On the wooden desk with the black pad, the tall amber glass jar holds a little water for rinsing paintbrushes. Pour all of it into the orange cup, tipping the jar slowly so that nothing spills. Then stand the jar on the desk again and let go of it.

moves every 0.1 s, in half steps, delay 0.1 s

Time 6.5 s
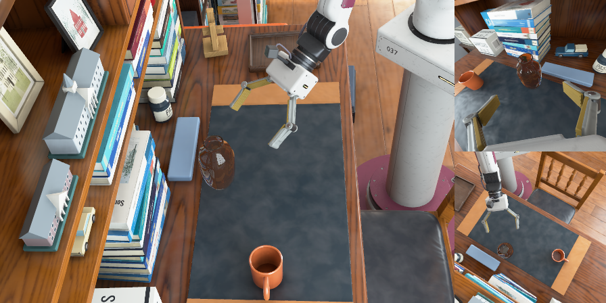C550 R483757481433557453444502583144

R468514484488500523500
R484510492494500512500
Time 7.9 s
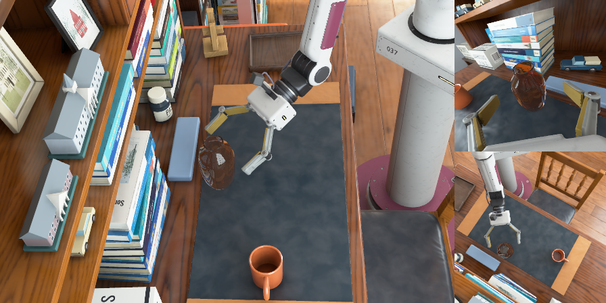C550 R468765471425542449444500583144

R464524473
R473518482
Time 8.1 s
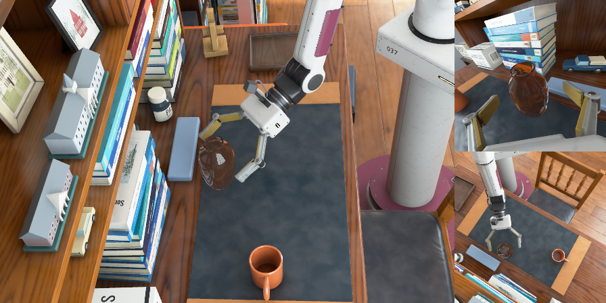C550 R464768469425542449444500583144

hold
hold
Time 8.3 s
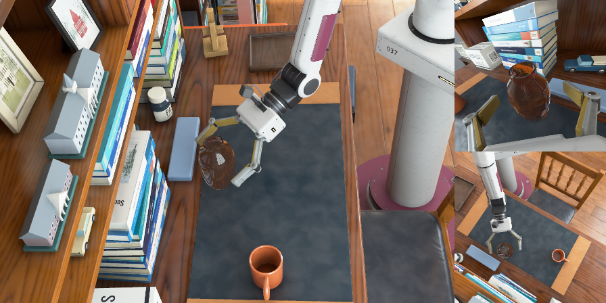C550 R462769467425542449444500583142

R496502498
R498500499500500500460
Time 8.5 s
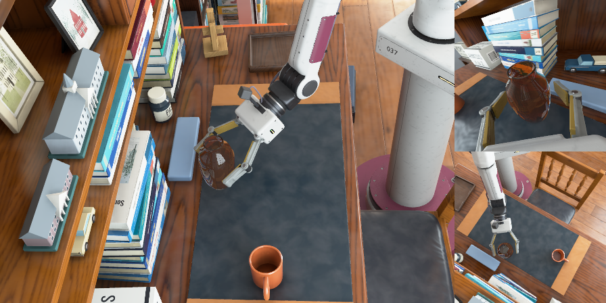C550 R462769467425542449444500583110

R500500500500500500460
R500500500500500500460
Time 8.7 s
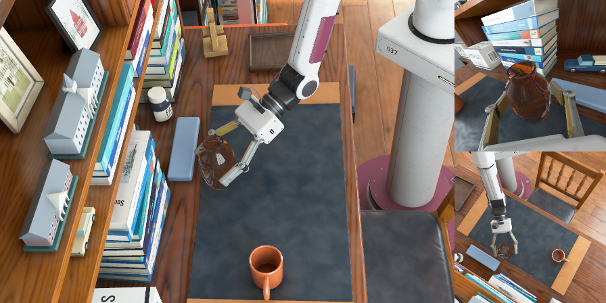C550 R461769467425542449444500583084

R500500500500500500490
R500500500500500500490
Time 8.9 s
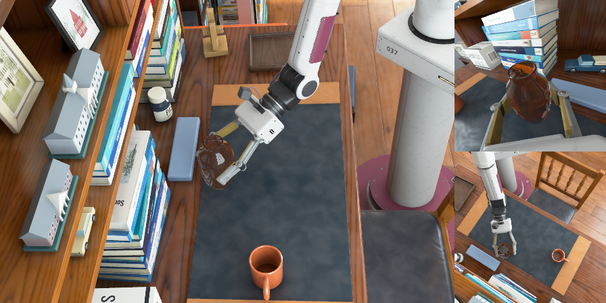C550 R461769467425542449444500583081

R500492500500500500490
R501484498
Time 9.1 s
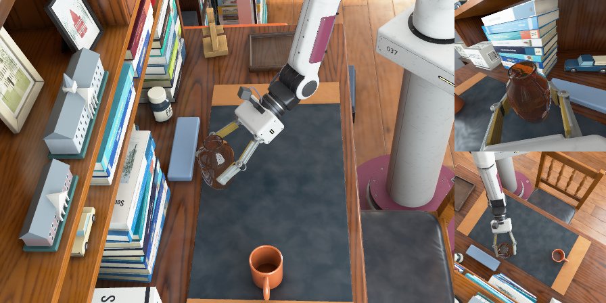C550 R461769467425542449444500583081

R501470498
R499458497
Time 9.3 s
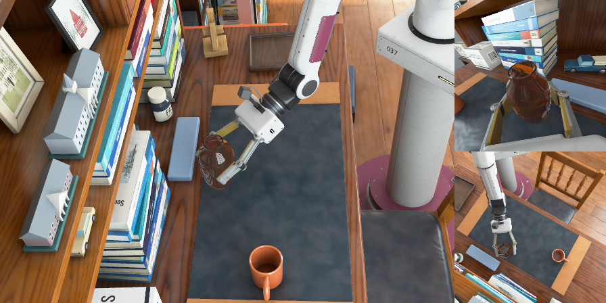C550 R462769467425542450444500583081

R498460499
R500466500
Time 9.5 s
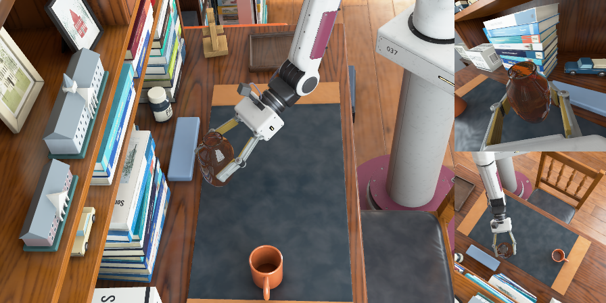C550 R461766467425543450444500583081

R500476500
hold
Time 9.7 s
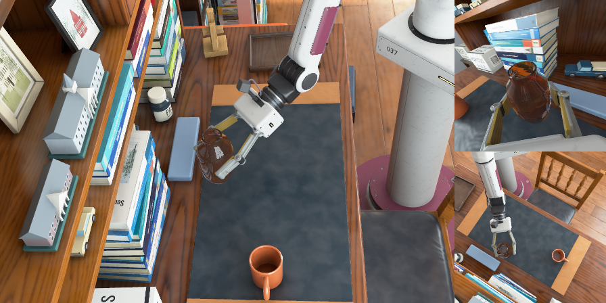C550 R461763467425542449444500583081

hold
hold
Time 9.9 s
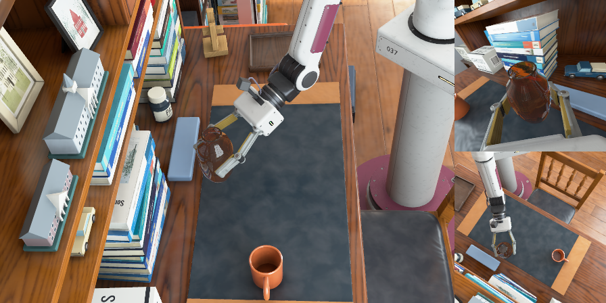C550 R461762467425542449444500583081

hold
R500496500501498503500
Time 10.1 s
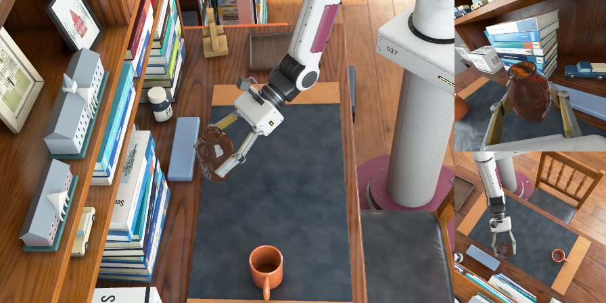C550 R461762467425542449444500583081

R499496497504496504500
R499494493509492509500
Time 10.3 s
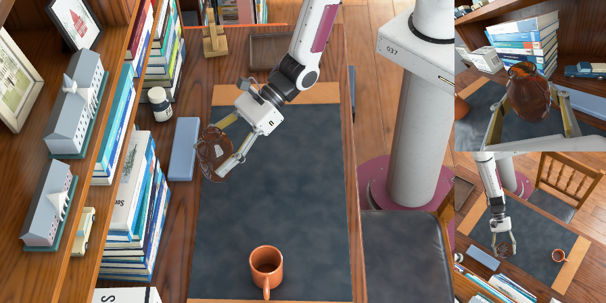C550 R461762467425542449444500583081

R501492485513488513500
R503488472520484519500
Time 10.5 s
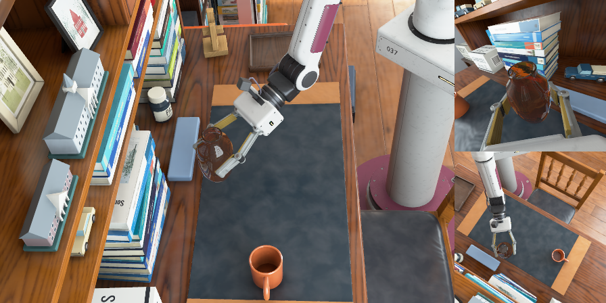C550 R461762466425542449442496582081

R503486459523480525500
R503488445528478530500
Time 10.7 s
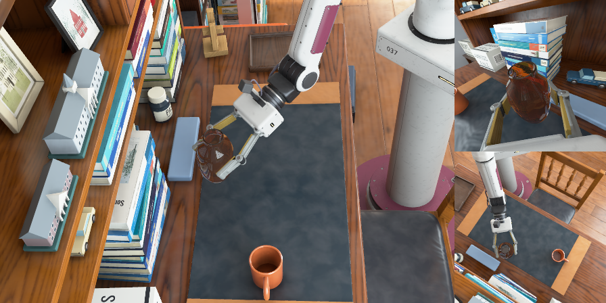C550 R462761464425541448439490579081

R503490432529476531500
R503492419530474533500
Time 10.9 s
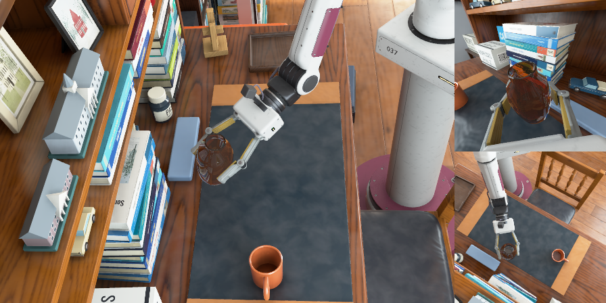C550 R462760460425539446436479574081

R503492410532474534500
R504494403531474536500
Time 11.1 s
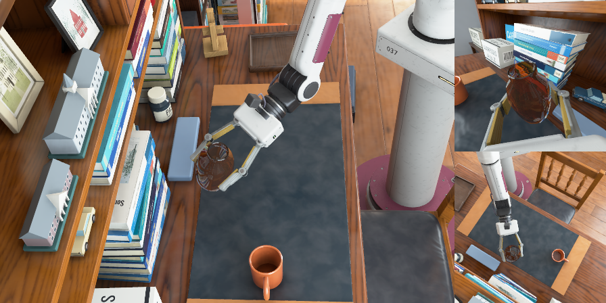C550 R462760454426537444434468567081

R504496399531476536500
R505498397529476535500
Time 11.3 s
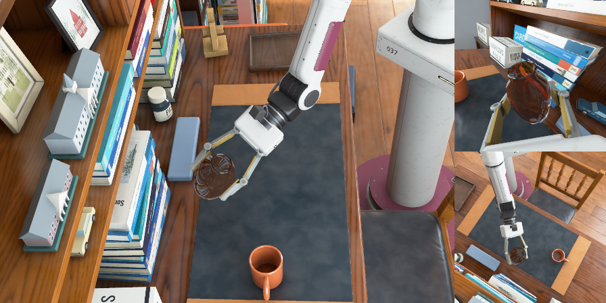C550 R462759447426535442433456560081

R503498396529476535500
R503500396529476535500
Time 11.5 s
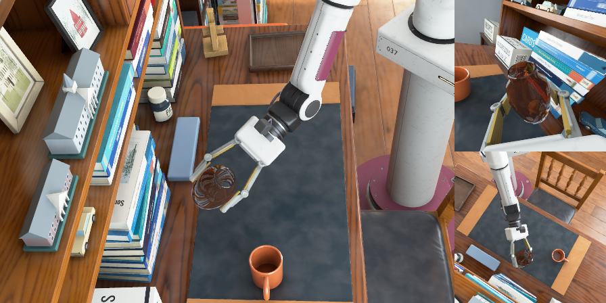C550 R462759439427533440434446552081

R503500396531478536500
R503500401529478535500
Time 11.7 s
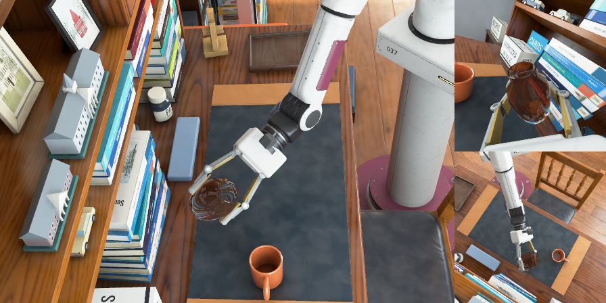C550 R462759431428531438436436543081

R506502409528480534500
R505502424523482530500
